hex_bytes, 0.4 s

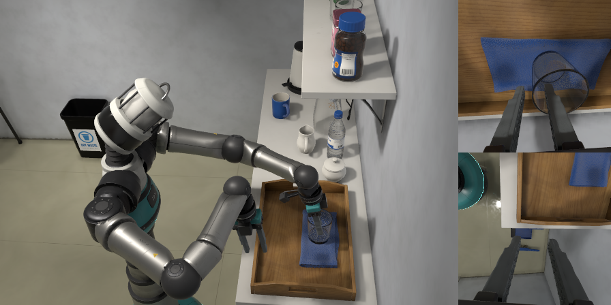R 1 1081 897, 17 99 -2, 97 -17 -15, 39. L 205 1178 1052, 21 98 4, 4 -5 100, 28. Camera 1285, -4 63 77, 100 7 0

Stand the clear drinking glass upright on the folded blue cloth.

80080080080080080081D95A85D4A08027F17FE776
